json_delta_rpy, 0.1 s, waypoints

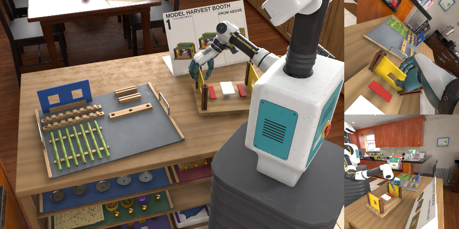R 499 -403 123, 4 9 -100, 60 80 10, 27, tips 15 26 124, 22 68 125, 4 67 125, -13 68 122, -28 68 109. Base. Camera -232 787 1076, 46 -62 -64, -81 -59 -2

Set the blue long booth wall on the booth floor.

{"arm": {"position": {"x": 0.4, "y": -0.4, "z": 0.5}, "rotation": {"roll": -0.7, "pitch": 0.0, "yaw": 0.0}, "thumb": {"thumb_x": 0.0, "thumb_y": -0.5, "thumb_z": -0.1}, "index": {"index_x": 0.0, "index_y": -0.4, "index_z": -0.2}, "middle": {"middle_x": 0.0, "middle_y": 0.3, "middle_z": 0.0}, "ring": {"ring_x": 0.0, "ring_y": 0.5, "ring_z": 0.1}, "little": {"little_x": 0.3, "little_y": 2.1, "little_z": 0.0}}}
